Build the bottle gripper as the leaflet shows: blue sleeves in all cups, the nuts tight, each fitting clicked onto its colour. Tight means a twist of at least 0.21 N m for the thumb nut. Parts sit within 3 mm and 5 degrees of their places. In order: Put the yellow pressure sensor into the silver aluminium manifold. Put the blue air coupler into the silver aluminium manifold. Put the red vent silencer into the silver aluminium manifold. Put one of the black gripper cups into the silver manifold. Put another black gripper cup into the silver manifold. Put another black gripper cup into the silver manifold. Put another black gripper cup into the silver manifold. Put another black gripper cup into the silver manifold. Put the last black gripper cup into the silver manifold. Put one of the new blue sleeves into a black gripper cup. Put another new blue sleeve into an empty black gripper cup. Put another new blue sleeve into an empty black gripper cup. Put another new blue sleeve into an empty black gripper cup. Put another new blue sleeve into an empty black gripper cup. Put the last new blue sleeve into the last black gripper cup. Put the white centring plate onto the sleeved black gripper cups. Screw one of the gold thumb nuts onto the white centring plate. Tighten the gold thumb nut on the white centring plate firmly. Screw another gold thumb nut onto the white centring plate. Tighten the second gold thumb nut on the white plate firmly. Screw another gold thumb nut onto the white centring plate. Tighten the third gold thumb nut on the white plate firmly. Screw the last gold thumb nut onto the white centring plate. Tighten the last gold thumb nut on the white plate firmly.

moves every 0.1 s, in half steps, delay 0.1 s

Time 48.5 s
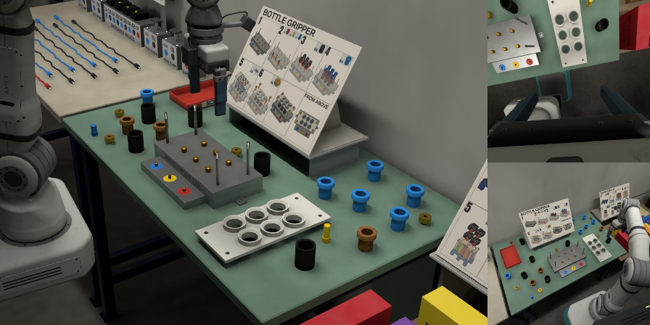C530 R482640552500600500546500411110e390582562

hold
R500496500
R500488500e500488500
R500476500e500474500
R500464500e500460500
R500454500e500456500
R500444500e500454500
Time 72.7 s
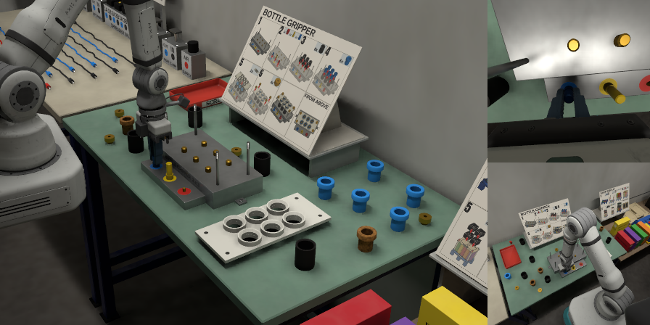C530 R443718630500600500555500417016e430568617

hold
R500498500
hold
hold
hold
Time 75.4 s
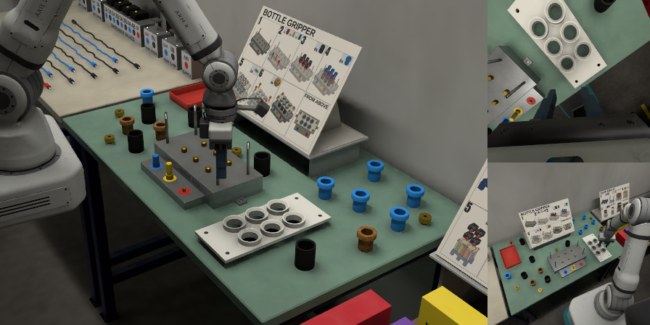C530 R492683556500600501495501400044e434552559

R560486411498520500500
R555494416498520498500
R541506437500516498500
R525514464500510500500
R509512488
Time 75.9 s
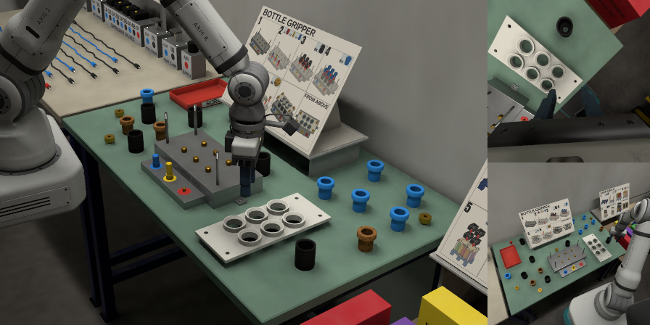C530 R504683538500600501481501402044e440557551

hold
hold
R500500500
hold
B500500504
B500500516
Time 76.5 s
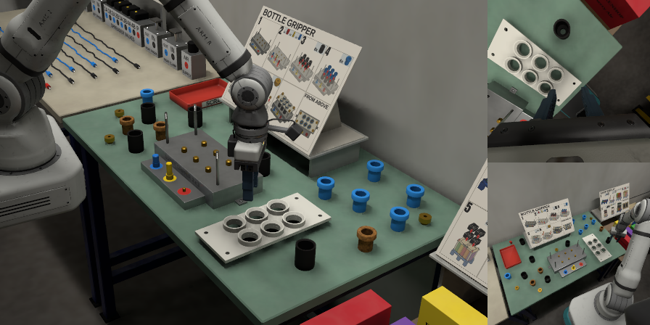C530 R504684538500600500480500402044e441558551

B500500535
R500500502 B500500557
R499500504 B500500575
B500501587
R498500502 B500502593
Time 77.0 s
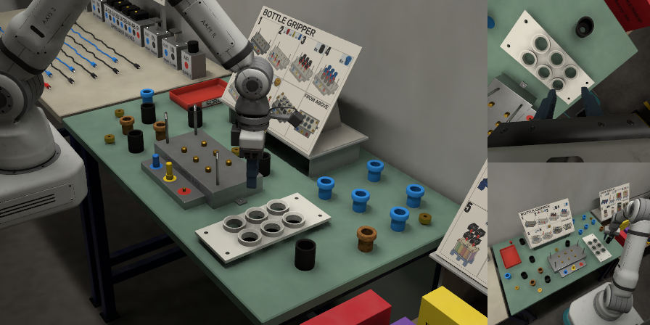C530 R505684555500600500493500400044e441557560

R500500502 B500503592
B500504584
B502506569
R502500500 B501506548
B501507531
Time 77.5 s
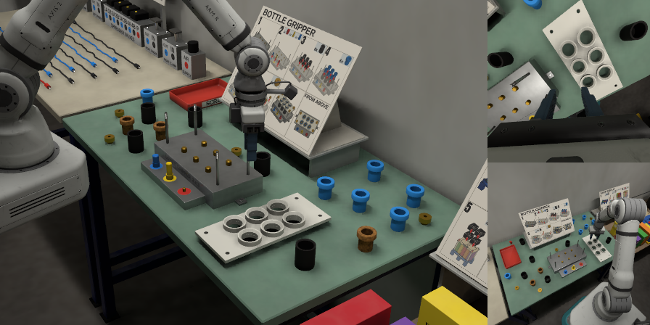C530 R504684582500600500512500401044e440557574

R501500494 B504507525
R500500498 B508508529
B513508537
B518508547
B523509553
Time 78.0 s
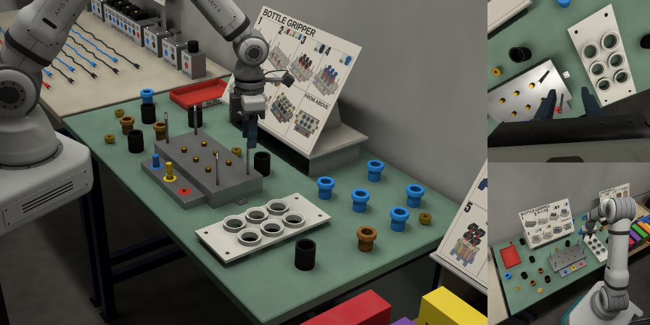C530 R504684599500600500523501403044e441558585

B527509560
R500500502 B530509569
B535511577
B537512583
R497502507 B536510587
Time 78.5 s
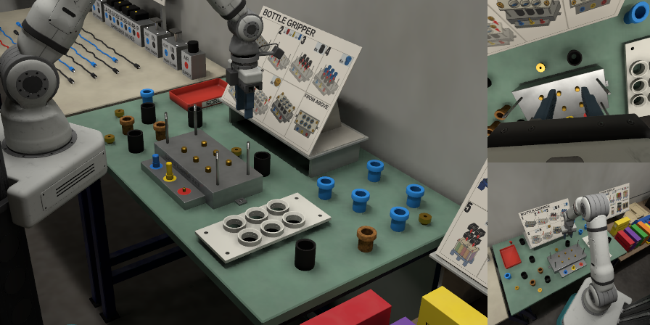C530 R499684643500600500545500411044e442557613

B537512591
B540517584
B538516588
R500500500 B534515590
R506496488502500500500 B537521576
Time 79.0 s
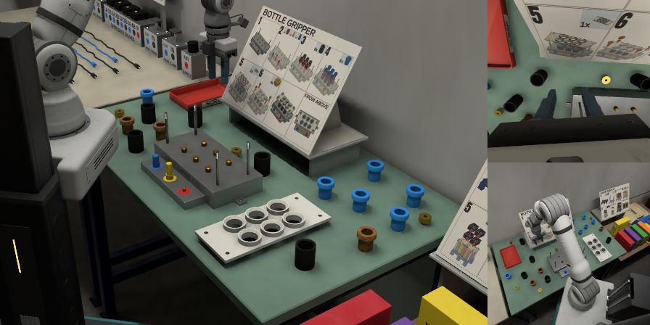C530 R479684694499600500571500430044e433558649

B535524567
B530522569
B527524566
R505498495 B525528550
B521529546
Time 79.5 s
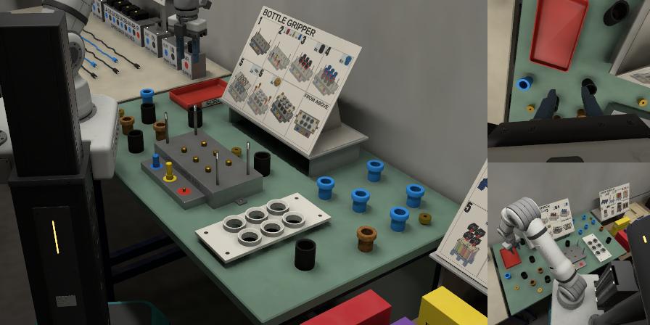C530 R454684730500600500585500448044e420557675

R502500498 B516529539
B511531525
B506533511
B501533501
hold
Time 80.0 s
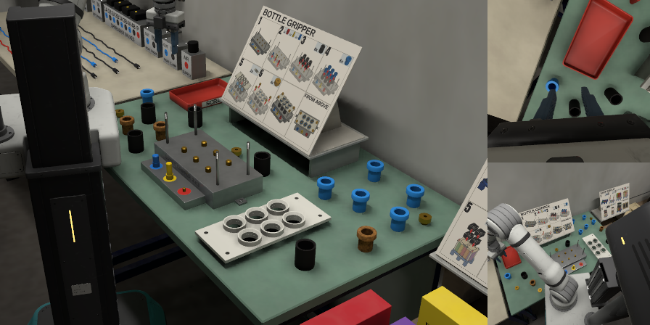C530 R441684743500600500590500457044e413557684

R503498497
hold
hold
hold
hold
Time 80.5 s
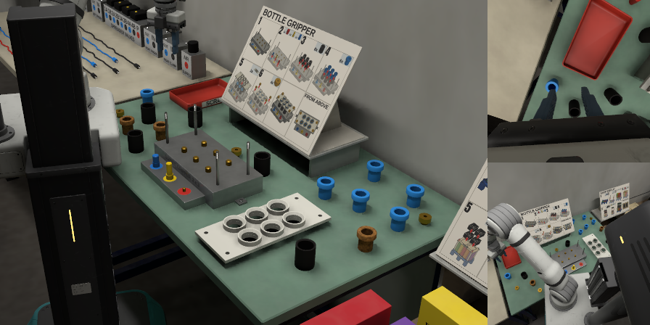C530 R442684742500600500590500457044e413557684

hold
hold
R511494504500504500500 B500500500
R528490508500508500500
R560504519500514500500
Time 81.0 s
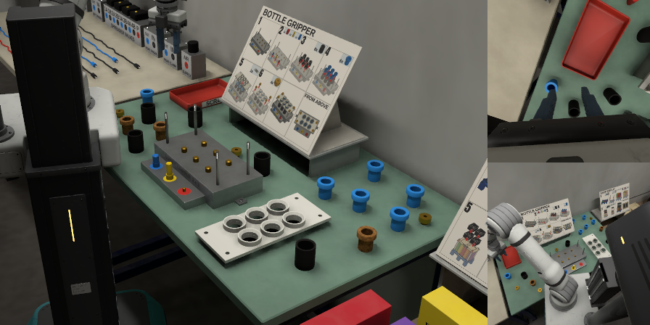C530 R445683743500600500589500454044e415558685

R582524526500518500500
R597538531500520500500
R598548535500520500500
R600550533500522500500
R602550532500524498500
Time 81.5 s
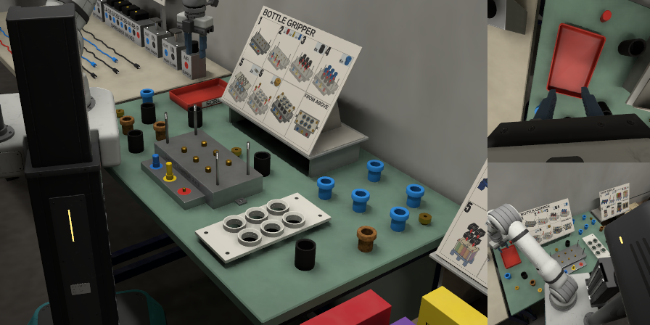C530 R468692750499600500579501439044e429572692

R604550532500524498500
R600552533500522498500
R600554533502522500500
R599556531502522500500
R593564528502522498500
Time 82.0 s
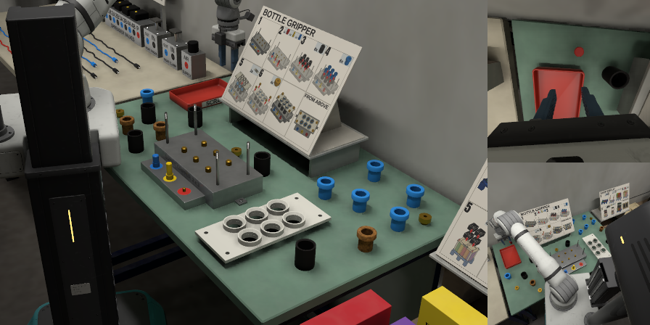C530 R494705758499600500566500425044e445595699

R580568525500522498500
R551560517500516498500
R527544510502510500500
R509522504502506500500
hold
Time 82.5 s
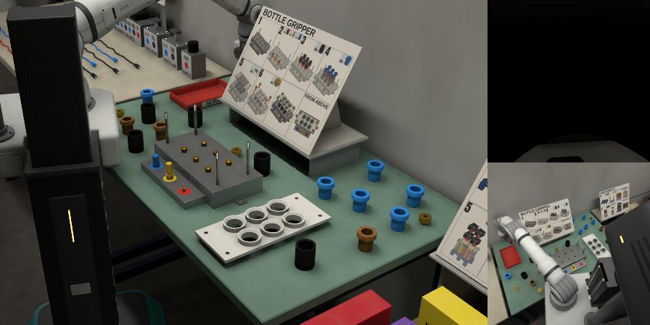C530 R505718762499600500556500417044e452614702

R500500500
hold
hold
hold
R498512500500500500490
R498524500
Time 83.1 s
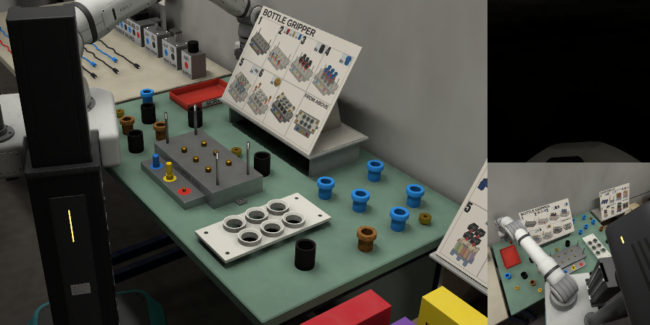C530 R506718762500600500555500417044e451614702

R498532500
R498528500
R498518500
R500506500
hold
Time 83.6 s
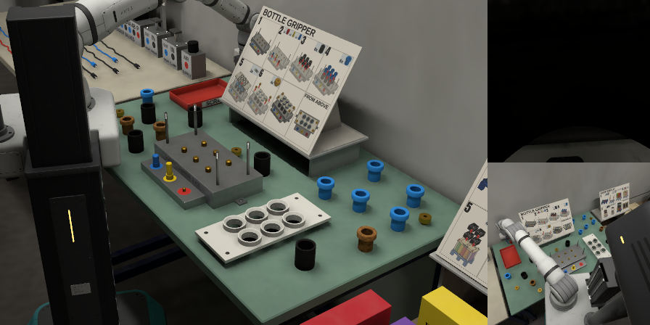C530 R505725762500600500555500417034e452618703

R500500500500500500466
hold
R500500500
hold
hold
hold
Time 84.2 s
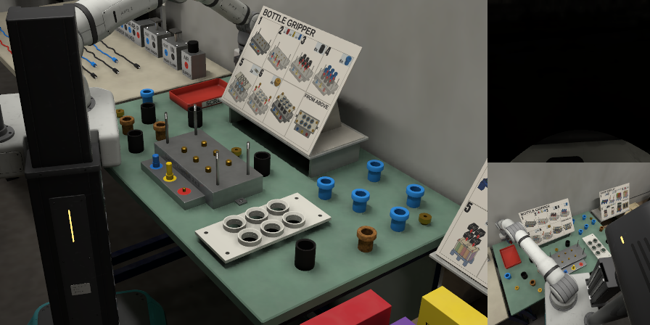C530 R505725762500600500555500417021e452619703

R500496500
R500476500
R500452500
R500436500
R500440498
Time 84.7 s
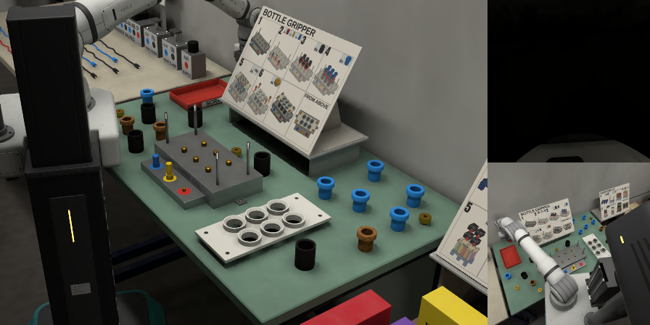C530 R505717762500600500555500417021e451613702

R500462500
hold
hold
hold
hold
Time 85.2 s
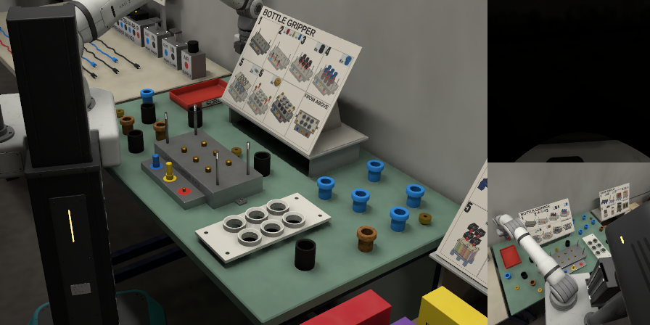C530 R505712762500600500555500417021e451610701

R495484497500496500500
R485466495500492500500
R460446488500486500500
R432436481500482500500
R412436473500480500500
R401442469500478500500
